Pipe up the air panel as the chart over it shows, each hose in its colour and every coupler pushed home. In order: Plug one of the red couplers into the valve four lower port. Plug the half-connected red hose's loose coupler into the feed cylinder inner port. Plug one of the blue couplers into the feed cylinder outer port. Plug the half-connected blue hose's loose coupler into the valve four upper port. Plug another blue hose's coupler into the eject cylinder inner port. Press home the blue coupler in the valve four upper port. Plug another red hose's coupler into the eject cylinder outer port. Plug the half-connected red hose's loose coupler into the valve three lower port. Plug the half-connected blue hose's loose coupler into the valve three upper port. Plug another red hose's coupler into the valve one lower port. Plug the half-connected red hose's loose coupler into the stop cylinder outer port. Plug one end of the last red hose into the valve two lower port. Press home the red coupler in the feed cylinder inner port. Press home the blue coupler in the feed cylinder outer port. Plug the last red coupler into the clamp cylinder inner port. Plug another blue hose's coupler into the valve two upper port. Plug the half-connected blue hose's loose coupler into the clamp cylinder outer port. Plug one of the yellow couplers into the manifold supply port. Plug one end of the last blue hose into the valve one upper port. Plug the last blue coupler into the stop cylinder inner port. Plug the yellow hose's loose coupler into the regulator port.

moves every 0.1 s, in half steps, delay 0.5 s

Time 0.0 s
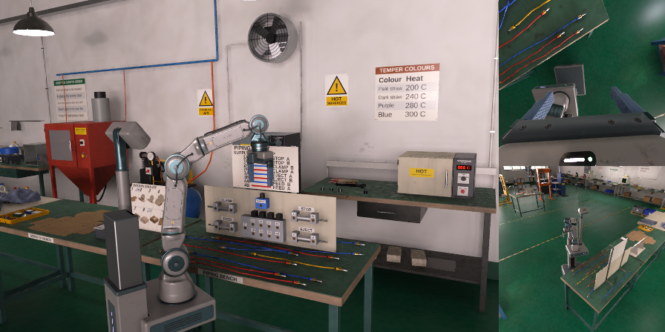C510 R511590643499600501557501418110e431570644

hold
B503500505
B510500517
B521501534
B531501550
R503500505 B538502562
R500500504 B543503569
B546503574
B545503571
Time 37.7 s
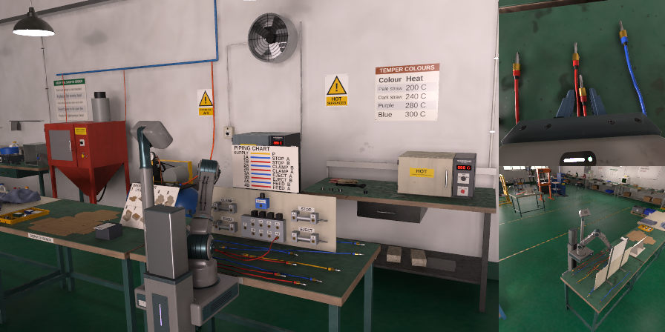C510 R412706809457587525552501585029e451590736

R509504516
R508508509
R504508505
R503510503
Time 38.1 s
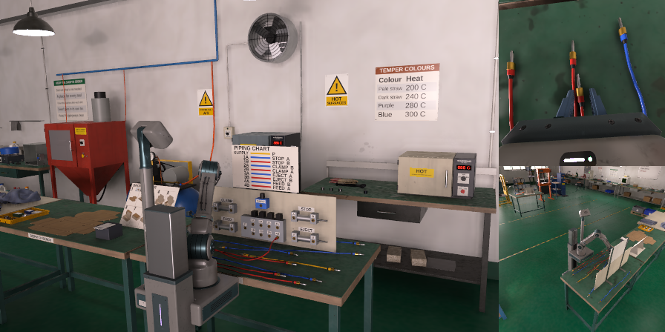C510 R413708810457587525552501585029e452592738

R503510503500500497471
hold
hold
hold
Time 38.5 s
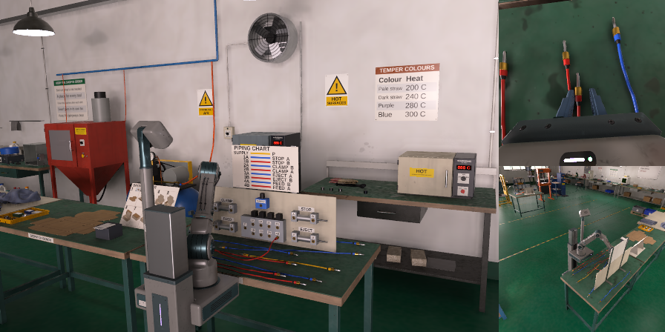C510 R414708813457586525552501585029e451593740

hold
hold
R504500502
R503492503
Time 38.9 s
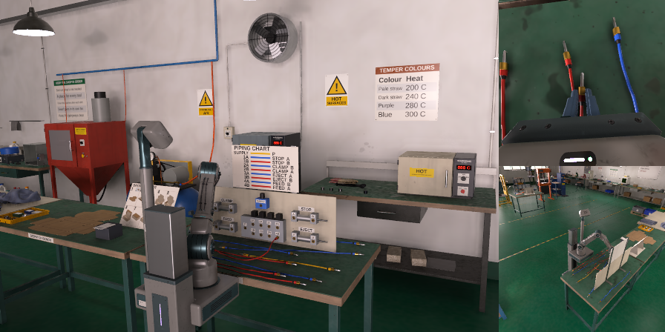C510 R414708813457587525552502586014e451594740

R504488505
R504486507
R507492515
R511498519
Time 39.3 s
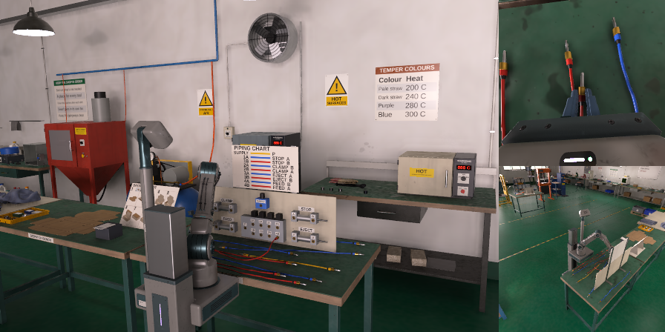C510 R414708813457587525552501586014e451594740

R514506520
R511510517
R506510510
R503506503500500500514
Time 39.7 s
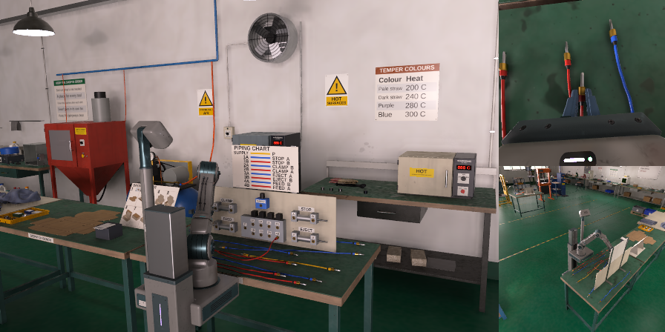C510 R415706814458587525552501585014e450593739

R500500500500500500511
hold
hold
hold
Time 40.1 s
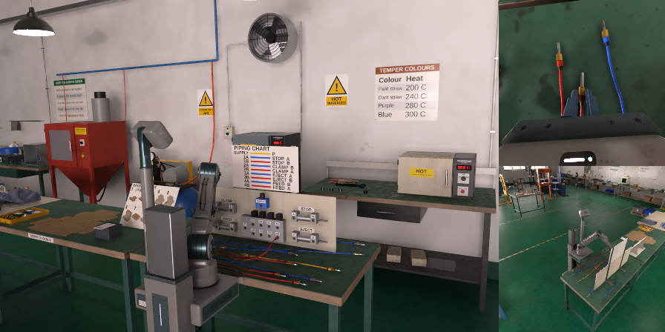C510 R417707818457587525552501585014e451595741

hold
R498504501501510502504
R498508504501520502500
R500510503500522500500
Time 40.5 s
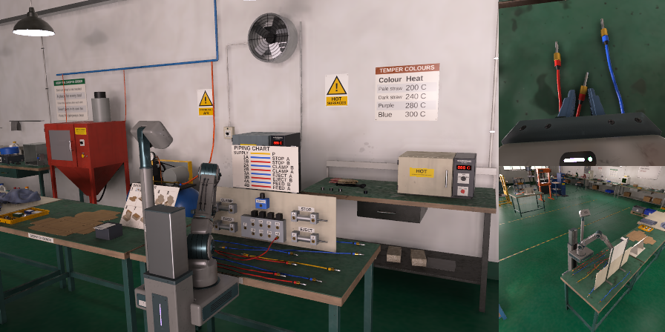C510 R418708819457587525552501586025e451595742

R501506502500518500500
R501504502500512500500
R503502500
hold
R503502500500500500472
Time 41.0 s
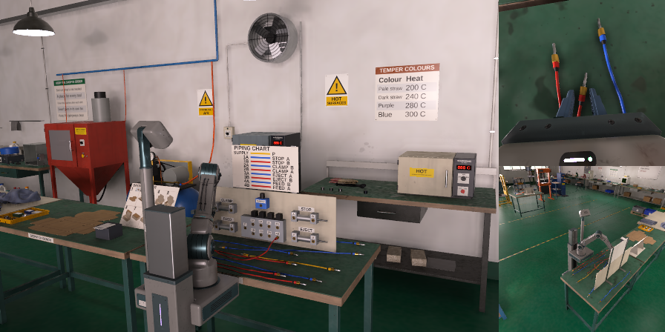C510 R417709819459587528558501582029e451595742

hold
hold
hold
hold
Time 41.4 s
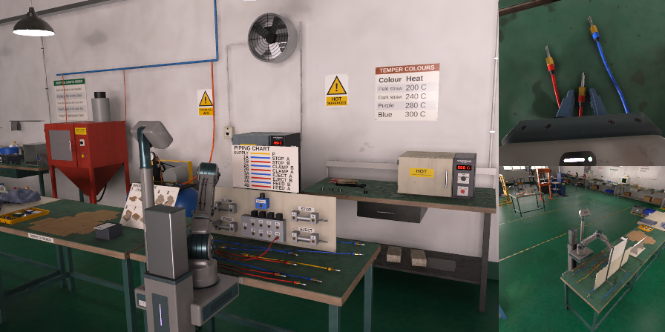C510 R417709819461587532565501576029e450595741

hold
R500490500
R502476499500502500500
R506456498500508500500
R510444494500514500500
R518444487500522500500
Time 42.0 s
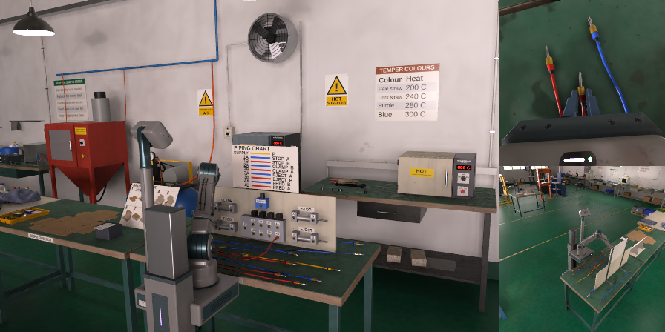C510 R418709819461586532565501576014e450595741

R524452482500532500500
R529464481500536500500
R530472483499536498500
R531480481499536498500
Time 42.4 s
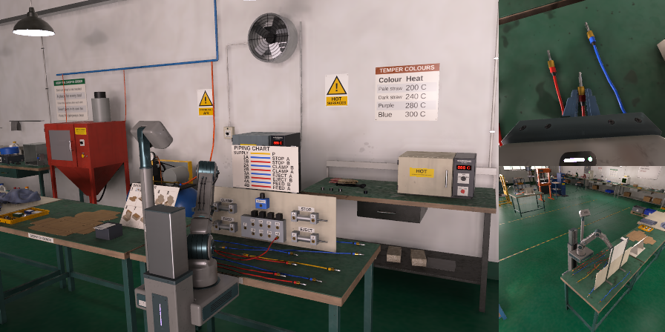C510 R419703819463586533568501573014e449592738

R533484480500536500500
R533490480500536500500
R534494484500536500500
R535494486500534500500
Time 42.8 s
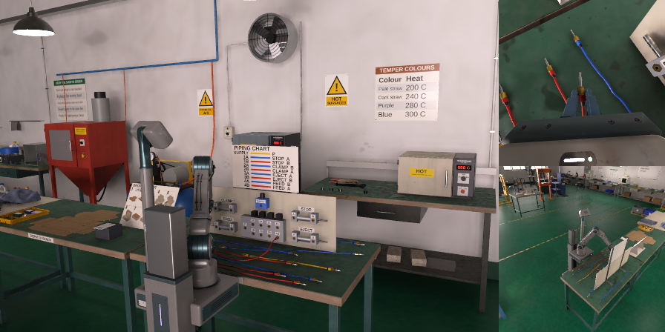C510 R424694816471586541583501556014e445584728

R537492487500534500500
R538496489499536498500
R536498493499536498500
R537502495499536498500
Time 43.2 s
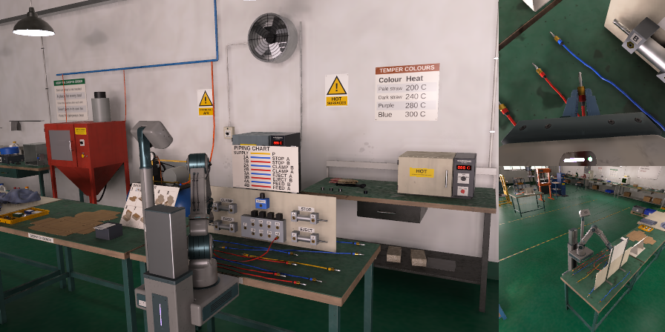C510 R430691812483587547594501533014e441580721

R540506495500536500500
R541510499500536500500
R542512504500536500500
R543514508499536498500
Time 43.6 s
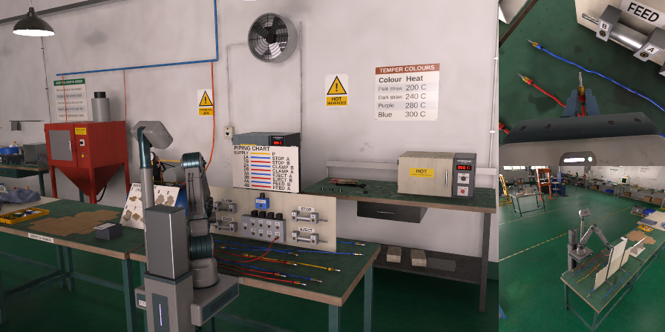C510 R438690809495587550600501508014e435579717

R546516514500536497500
R548516522502536499500
R550514531500534500500
R549512540500526500500e468544548
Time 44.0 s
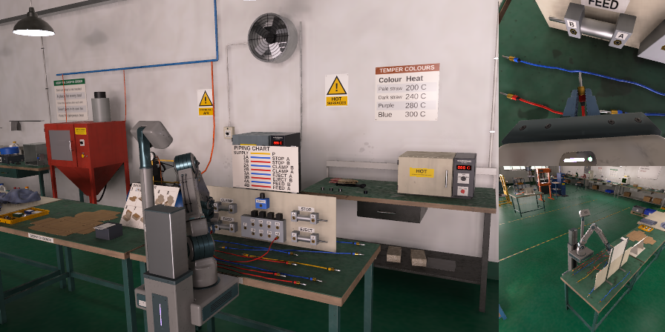C510 R446691809508587549598501482014e427580718

R542510540500518500500
R531508534
R518506524
R508502512
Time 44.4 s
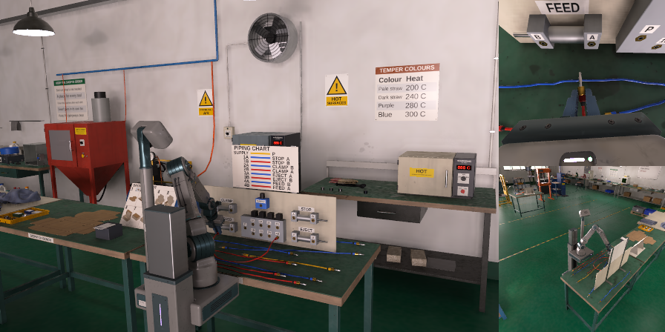C510 R455694812521587545590501457014e417586724

R503500503
hold
hold
R504498502502502499500
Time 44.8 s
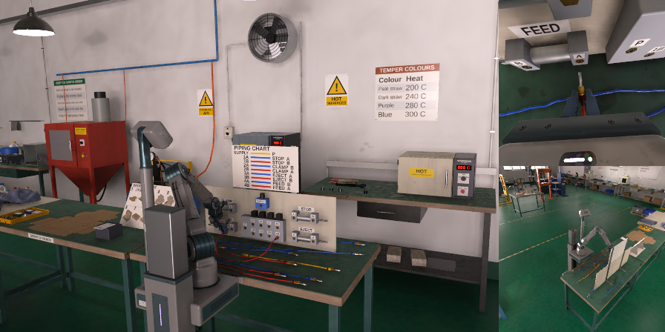C510 R463696820526587542585501447014e413594733

R508494504
R511494507
R509496508
R505500506
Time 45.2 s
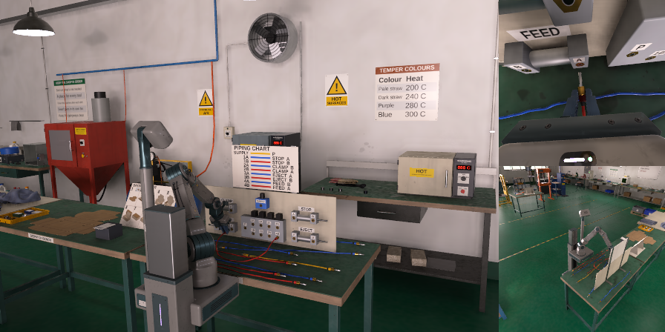C510 R464697821525587543585501448014e414594734

R502500506
R502500506
R502500506
R504498507
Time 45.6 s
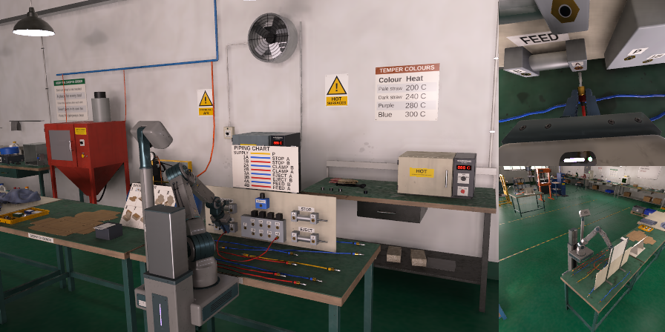C510 R465696822526586543585501447014e414595735

R505498506
R506500508
R506500508
R508498506
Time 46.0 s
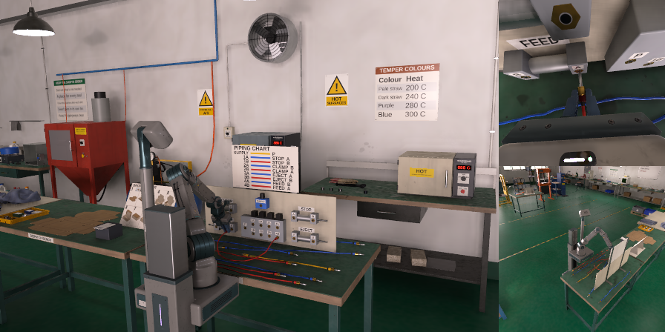C510 R466696823526586543585501447014e415595736

R510498505
hold
hold
hold
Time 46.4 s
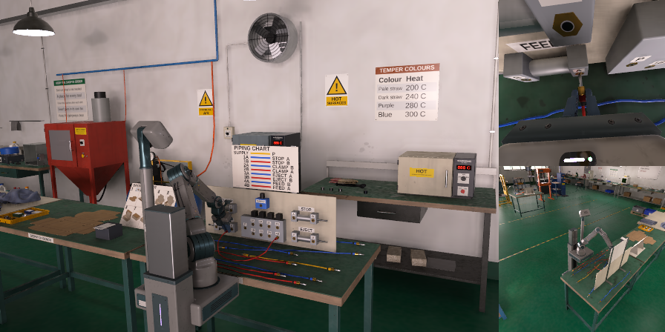C510 R467696825526587543585501447014e415596737

R508500504
R509500508
R513500512
R513500515
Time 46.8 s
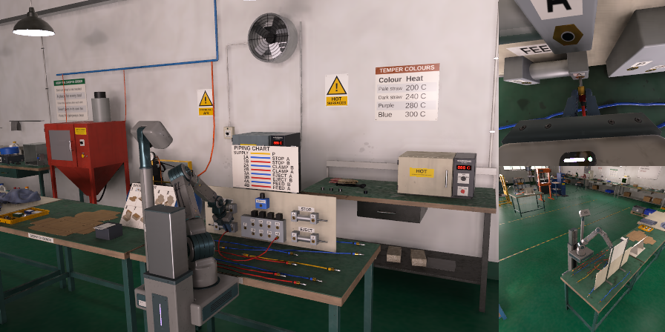C510 R467696826526587543585501447014e416596738

R513500515
R514498517
R515498518
R514498517
R513498512
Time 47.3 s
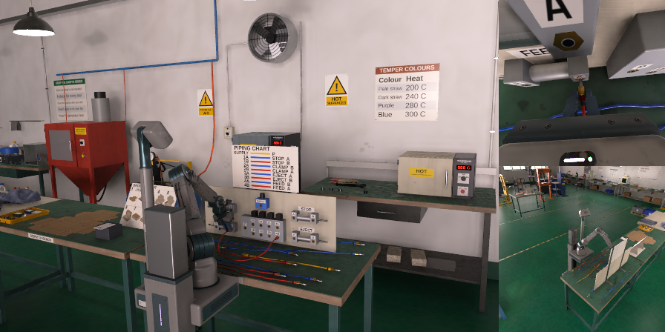C510 R468696827525587543585501447014e417597739

R512498511
R512498511
R512498511
hold
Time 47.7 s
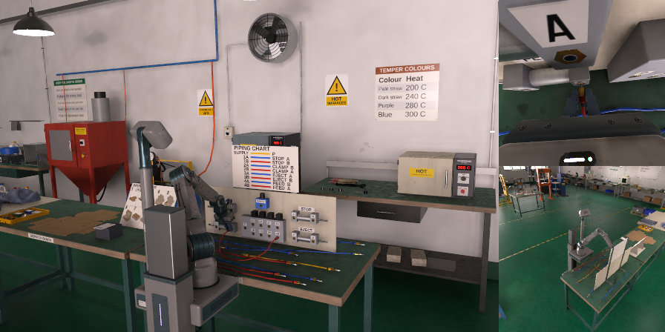C510 R469696829525587542585501447014e418599741

hold
R507496502
R504496499
R500496494
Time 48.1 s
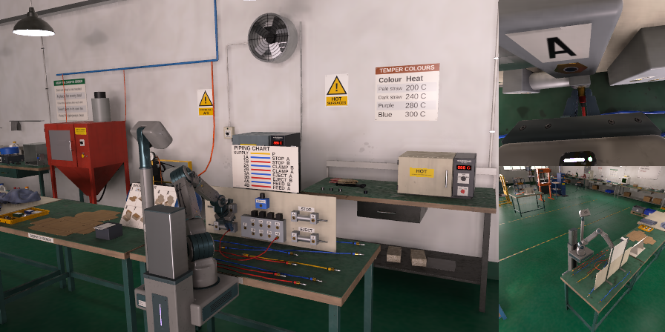C510 R470696831525587542585501447014e418599742

R499496490
R497496490
hold
R498496488
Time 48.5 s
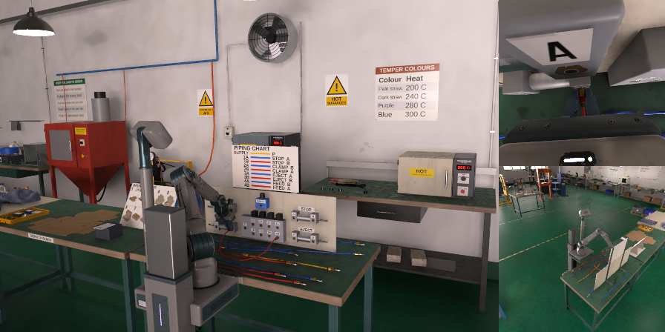C510 R470696831525587542585501447014e418599742

hold
hold
R499496493497500500516
R500496494
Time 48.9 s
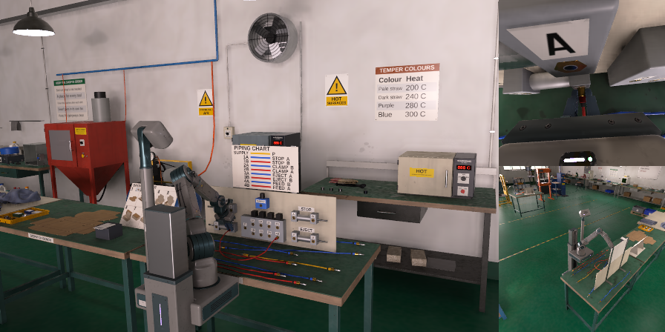C510 R470696831526586544585501447014e418598741

R502496496
R502502499500502500500
hold
R500500500
hold
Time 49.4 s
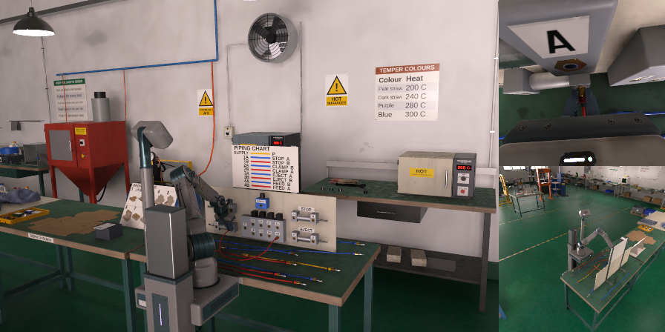C510 R470696831526586544585501447018e418598741

R503500500
R502498499
R498488494
R491474489500498500500
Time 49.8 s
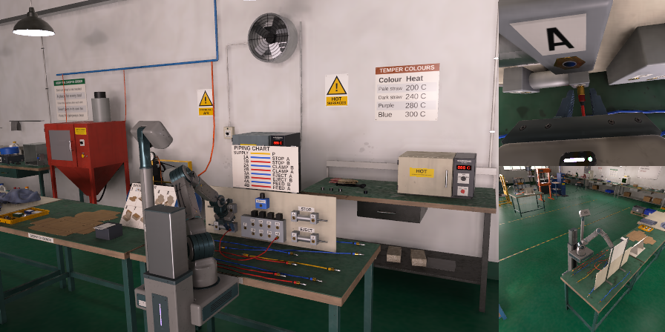C510 R470696830526586543585501447030e417599740

R477458482500492500500
R462446480500486500500
R445444481500476500500
R433452486500468500504
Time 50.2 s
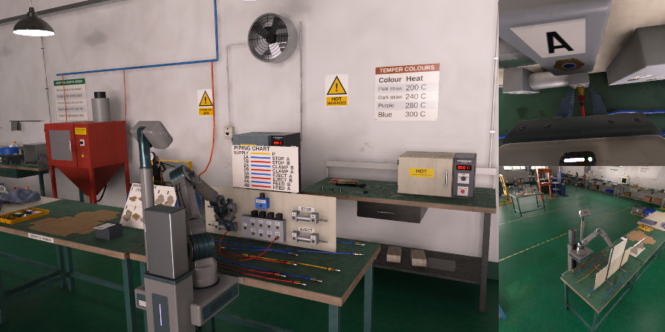C510 R470695830526586543585501447030e418599741

R431466493498464501500e510470460
R433478499498464501500
R434490503500462500500
R437494503500462500500
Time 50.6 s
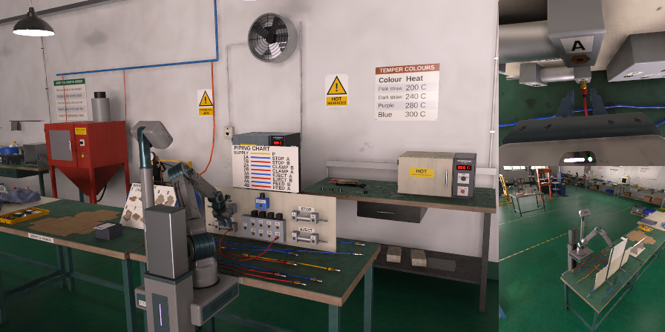C510 R466688827524586545587501451030e417593734

R437494503500464500500
R434494506500464500500
R438500508500462500500
R444504508500462500500
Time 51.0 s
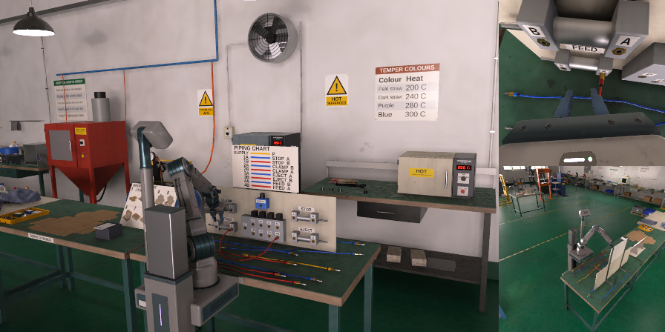C510 R452680825512587549597501474034e419586725

R447508511498464501500
R448510516498464501500
R450512521500462500500
R453514522501462502500
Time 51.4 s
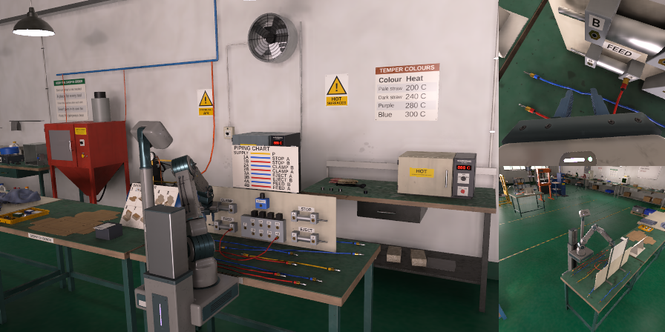C510 R439679826500586550600500500034e423584723

R450514524501464502500
R448514528500464500500
R449518533500462500500e501532544
R453520534500462500500
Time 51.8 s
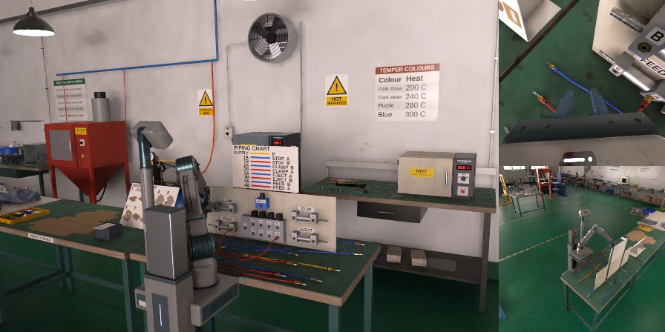C510 R427680828486587548596500527034e427584726

R456522535500464500500
R455526533500464500500
R455536533500464500500
R456546532501464502500
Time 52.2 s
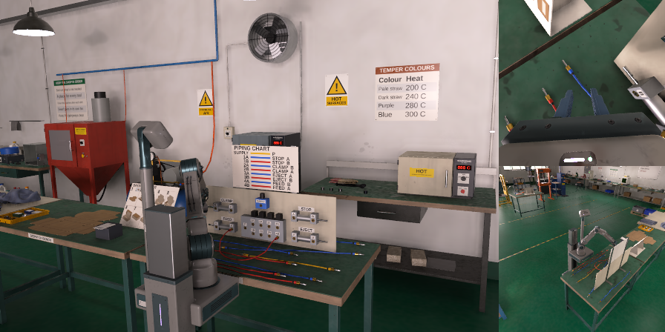C510 R417683834474587543586500552034e430589733

R468552527500470503500
R480554520500478500500
R491544511500488500500
R494532502
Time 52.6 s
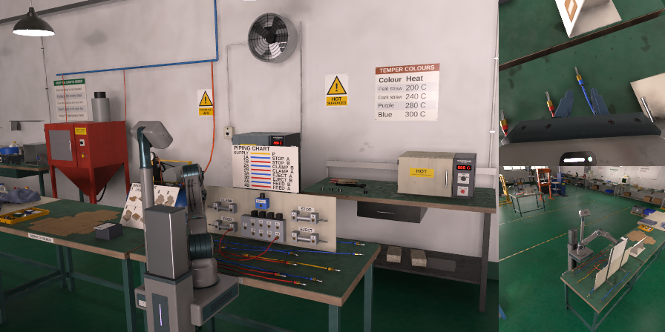C510 R407688841464587534569500573034e430597743

R500516500
hold
hold
R500498500
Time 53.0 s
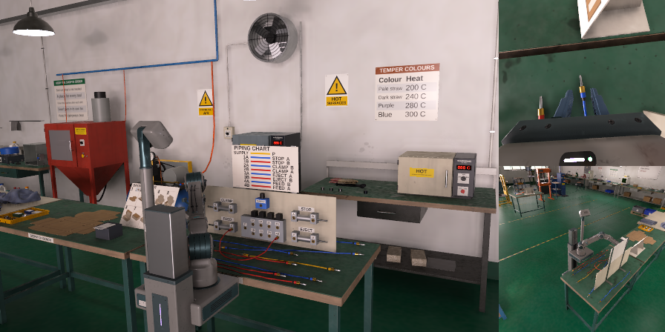C510 R400698847457587525551501586034e431609753

R500500500
R497512503500498500500
R497524503
R498532504
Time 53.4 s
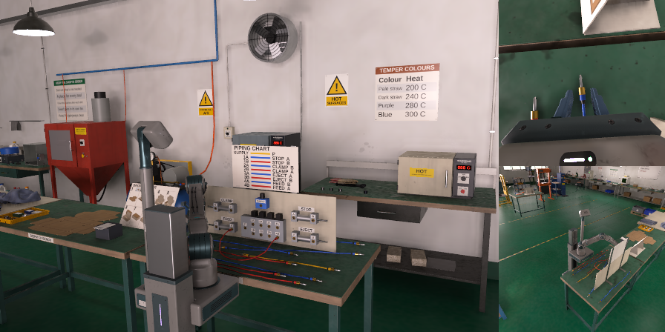C510 R400703847457587524549501587034e432612755

R500530503
R500518500
hold
R502500499
R501500502500500500466
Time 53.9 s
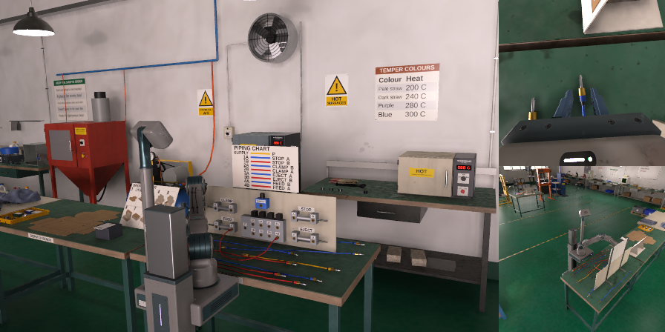C510 R399705848456587524549501587034e432613756

hold
hold
hold
hold
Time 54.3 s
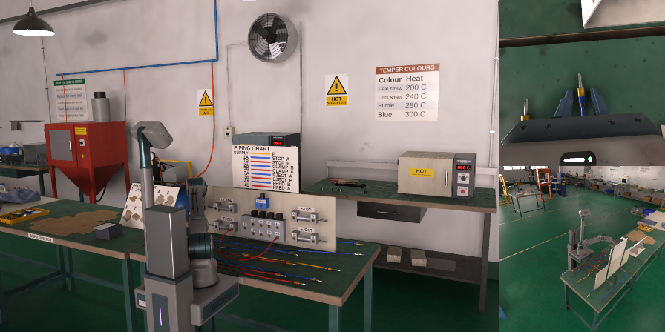C510 R399709848456587524549501587034e432615758

hold
R500488497
R500472497500502500500
R503452495500508500500e489470478
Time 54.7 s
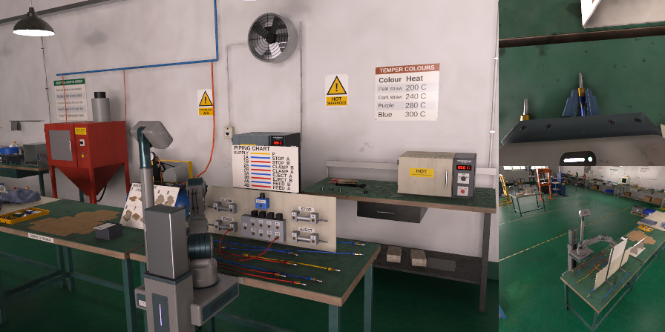C510 R399709848456587524549501587014e432615758

R506442492500516500500
R510442484500524500500
R515452477500532500500
R515464474500536500500
R514472473500536500500
R515482469500536500500
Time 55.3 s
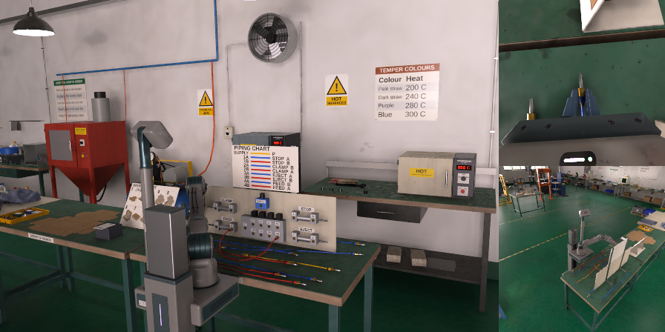C510 R399704848457587525551501586014e431612755

R518486469500536500500
R518488472499536498500
R519490476499538498500
R520492478500538500500
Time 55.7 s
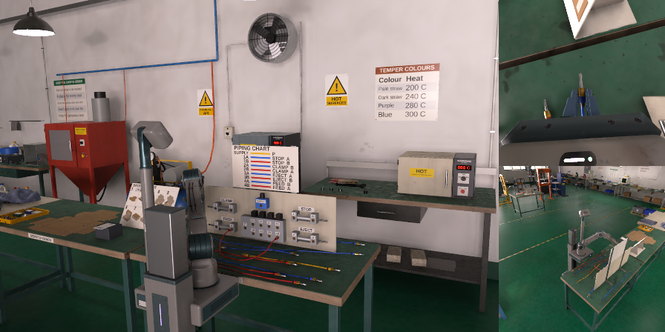C510 R402694843463587533568501573014e429601747

R523494481500536500500
R527496482500536500500
R530500483499536498500
R533502483499536498500e455500478
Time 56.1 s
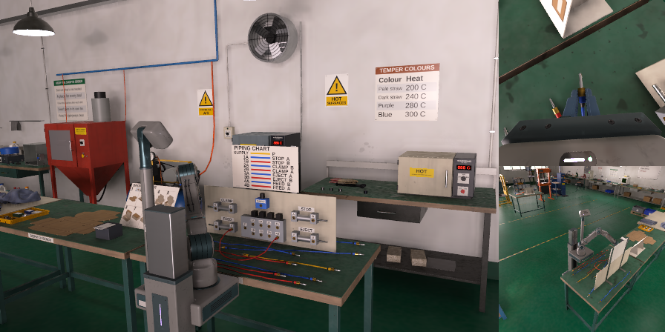C510 R405691837473587542585501553014e425594738

R533504483499536498500
R532506486502536499500
R538508489502536499500
R540510492500536500500
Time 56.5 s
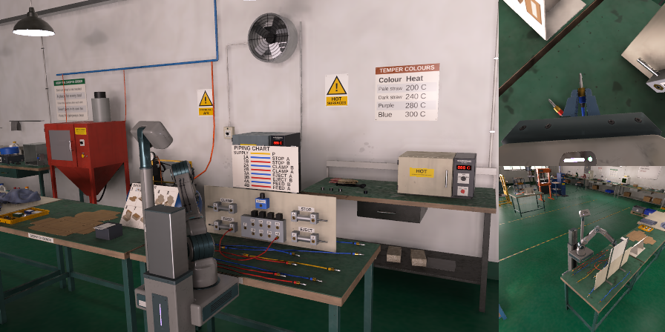C510 R410689833485587548596501529014e419591732

R540512492500538500500
R543512495500538500500
R547512500500536500500
R553510507500536500500
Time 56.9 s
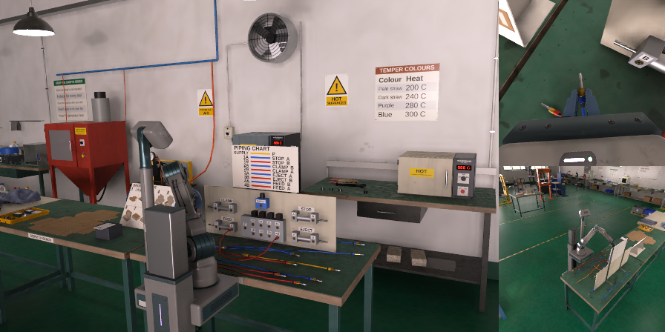C510 R416690829498587550600501503014e410591728

R558510513499534498500
R553512523499528498500
R546512532500520500500
R533508530502512499500e499530530
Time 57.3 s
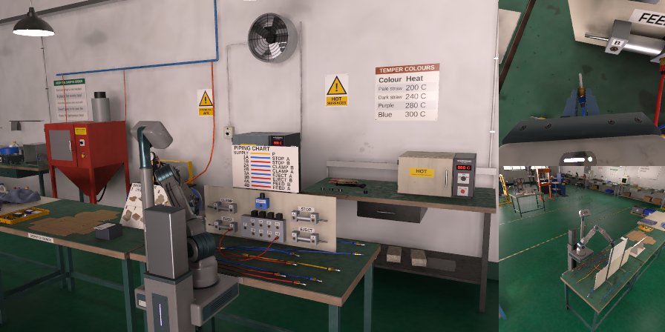C510 R425692828511587549597501476014e402595727

R521504522
R509500511
hold
hold
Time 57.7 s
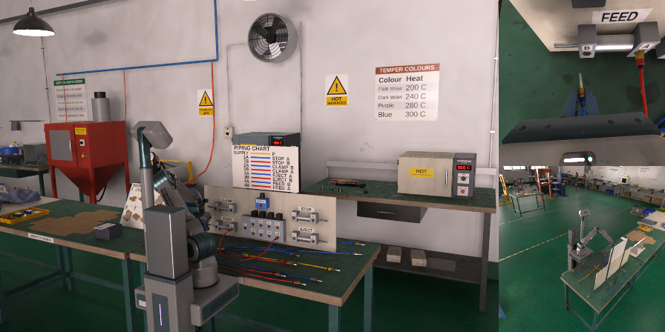C510 R436695831523587544589500454014e397603732

hold
R501500502500500503500
R505500503498502504500
R507500505
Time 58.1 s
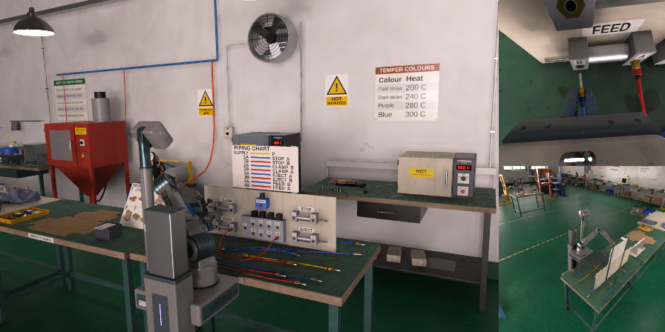C510 R441696836526586543586500449014e397607737

R505500506
R504500507
R504500507
R502500506
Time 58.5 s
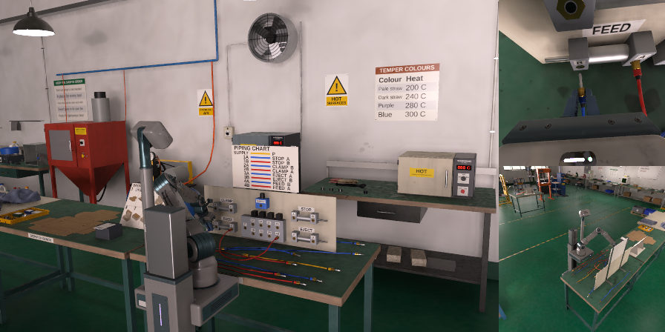C510 R441696836525587543586501449014e398607737

R502500506
R502500506
R505498506
R505498506
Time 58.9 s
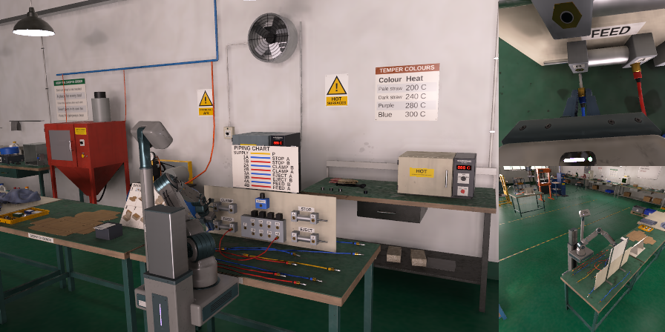C510 R442696837524587543586501448014e399607739

R506500508
R505500509
R504500507
R501500504
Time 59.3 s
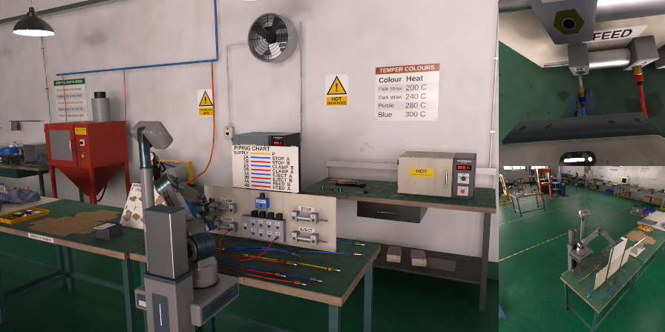C510 R442696838524587543586501448014e399608740

hold
hold
R504500507
R508500512
